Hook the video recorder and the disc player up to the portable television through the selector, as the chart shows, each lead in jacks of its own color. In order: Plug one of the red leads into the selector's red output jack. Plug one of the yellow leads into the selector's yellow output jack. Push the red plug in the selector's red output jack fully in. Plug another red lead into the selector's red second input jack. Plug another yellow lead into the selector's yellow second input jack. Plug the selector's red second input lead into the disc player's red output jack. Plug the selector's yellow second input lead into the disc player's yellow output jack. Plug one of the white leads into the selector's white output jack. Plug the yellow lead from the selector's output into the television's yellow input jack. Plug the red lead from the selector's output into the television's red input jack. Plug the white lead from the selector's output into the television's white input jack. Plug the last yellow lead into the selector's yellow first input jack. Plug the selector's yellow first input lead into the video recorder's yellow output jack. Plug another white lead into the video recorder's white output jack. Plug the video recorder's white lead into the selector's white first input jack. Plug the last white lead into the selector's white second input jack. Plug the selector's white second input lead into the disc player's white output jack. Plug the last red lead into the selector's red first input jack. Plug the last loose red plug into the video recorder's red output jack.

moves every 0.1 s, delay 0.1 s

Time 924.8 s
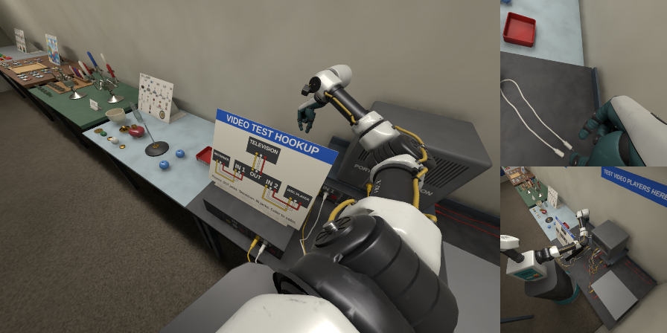C546 R560604404507596473462528588011t515529624i515565626m507543574r490541566l479539560e587568320 E462545

R510531505506505492500
R510530504506504493500
R509530503506503494500
R509530503507503494500
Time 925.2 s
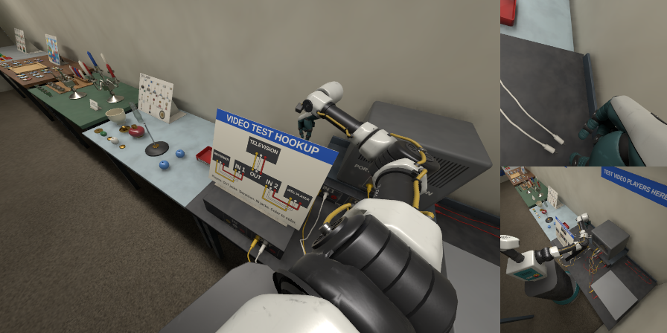C546 R564617407515597479471524592011t515529624i515565626m507543574r490541566l479539560e589571318 E462545

R508531503507502494500
R507532502508501494500
R506533501508500495500
R505533500509499495500
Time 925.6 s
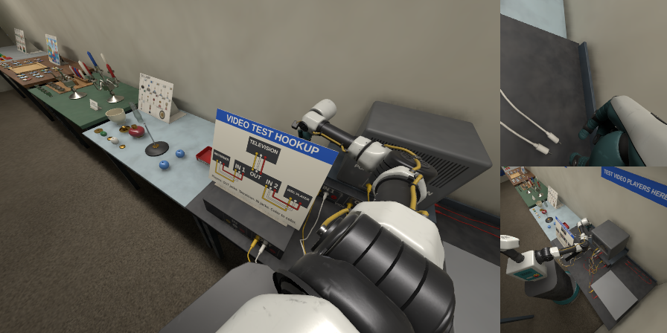C546 R568630409523597488475517595011t515529624i515565626m507543574r490541566l479539560e590576315 E462545

R503533500509498496500
R502533498509497496500
R502533496509496497500
R502533493509496497500
